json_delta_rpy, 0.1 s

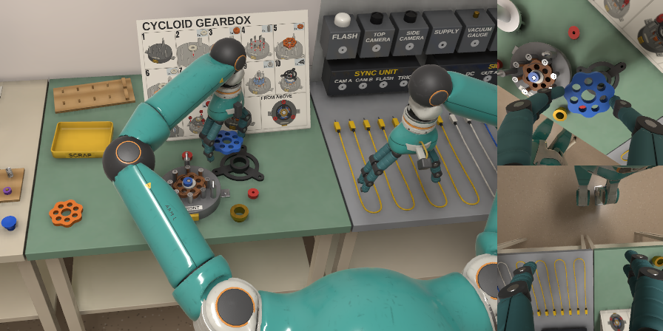R 346 -136 205, 0 0 -100, 0 100 0, 126, tips 0 -75 146, 12 74 147, -12 74 147. L 570 187 120, -2 2 -100, 60 -80 -3, 76, tips 0 52 147, 12 -30 147, -12 -53 147. Base. Camera -418 302 1081, 68 -12 -72, -13 -99 4

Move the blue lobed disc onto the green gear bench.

{"left": {"position": {"x": 7.5, "y": -13.5, "z": -9.2}, "rotation": {"roll": 0.4, "pitch": 0.0, "yaw": 8.4}, "grip": 0.49}}
